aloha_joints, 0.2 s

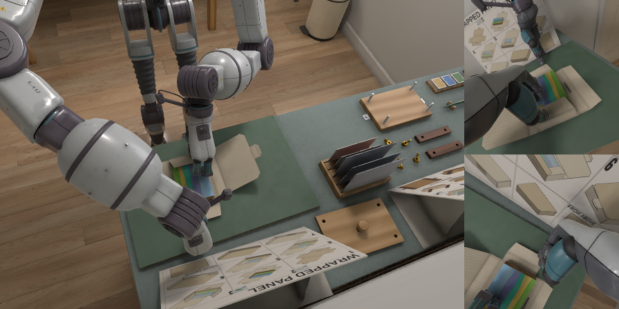R joints 102 23 -113 70 100 -67 44, 729 -71 45, -66 3 -75, 75 3 -66, 0, tips 30 55 100, 25 69 156, 8 55 93. L joints 32 13 -38 120 2 -98 46, 558 -22 56, -8 -9 -99, -100 -5 9, 31, tips 21 -32 153, 30 -84 154, 6 -83 154. Torso joints 526. Base. Camera 1029 -133 940, -46 22 -86, 30 95 8
[0.559, 0.223, -0.664, 2.096, 0.028, -1.708, 0.795, 0.26, 0.021, -0.032, 0.153, 0.030, -0.084, 0.154, 0.006, -0.083, 0.154, 1.774, 0.407, -1.972, 1.227, 1.738, -1.164, 0.775, 0.00, 0.030, 0.055, 0.100, 0.025, 0.069, 0.156, 0.008, 0.055, 0.093, 0.526, 0.000, 0.000, 0.000]

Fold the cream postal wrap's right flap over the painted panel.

[0.549, 0.226, -0.656, 2.078, 0.045, -1.680, 0.795, 0.36, 0.022, -0.033, 0.153, 0.030, -0.084, 0.154, 0.005, -0.108, 0.160, 1.782, 0.416, -1.970, 1.250, 1.743, -1.179, 0.783, 0.00, 0.030, 0.055, 0.099, 0.027, 0.053, 0.151, 0.008, 0.055, 0.093, 0.524, 0.000, 0.000, 0.000]
